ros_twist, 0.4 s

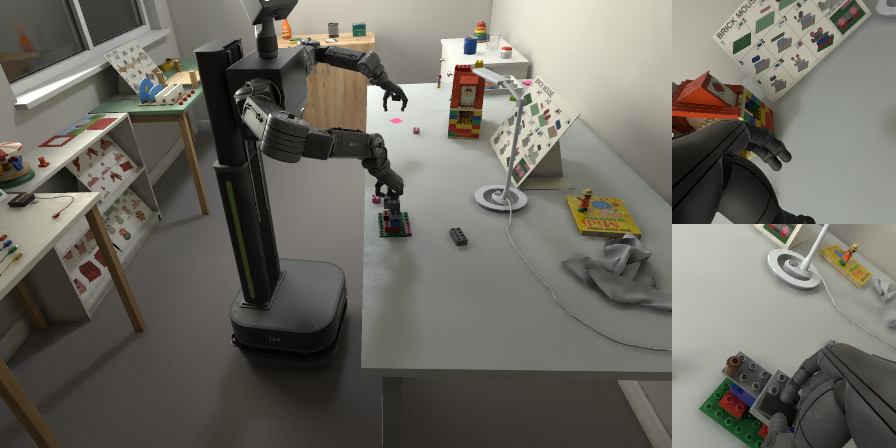R 434 -194 841, -26 12 -96, 95 20 -23, 5, tips 14 25 91, 15 49 91, 5 36 57, -8 35 51, -18 34 46. L 402 402 907, 0 0 -100, -98 -18 0, 52, tips 13 -7 104, 20 -71 105, 6 -72 105, -8 -34 55, -18 -33 50. Base. Camera 554 -1363 1527, -20 81 -55, 98 20 -6

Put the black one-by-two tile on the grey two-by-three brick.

right_twist: {linear: {x: 0.001, y: 0.003, z: -0.009}, angular: {x: 0.14, y: 0.06, z: -0.12}}
right_gripper: {position: 0.002}
right_thumb: {thumb_x: 0.000, thumb_y: 0.000, thumb_z: 0.000}
right_index: {index_x: 0.000, index_y: 0.000, index_z: 0.000}
right_middle: {middle_x: 0.000, middle_y: 0.000, middle_z: 0.000}
right_ring: {ring_x: 0.000, ring_y: 0.000, ring_z: 0.000}
right_little: {little_x: 0.000, little_y: 0.000, little_z: 0.000}
left_twist: {linear: {x: 0.000, y: 0.000, z: 0.000}, angular: {x: 0.00, y: 0.00, z: 0.00}}
left_gripper: {position: 0.052}
left_thumb: {thumb_x: 0.000, thumb_y: 0.000, thumb_z: 0.000}
left_index: {index_x: 0.000, index_y: 0.000, index_z: 0.000}
left_middle: {middle_x: 0.000, middle_y: 0.000, middle_z: 0.000}
left_ring: {ring_x: 0.000, ring_y: 0.000, ring_z: 0.000}
left_little: {little_x: 0.000, little_y: 0.000, little_z: 0.000}
cmd_vel: {linear: {x: 0.000, y: 0.000}, angular: {z: 0.000}}
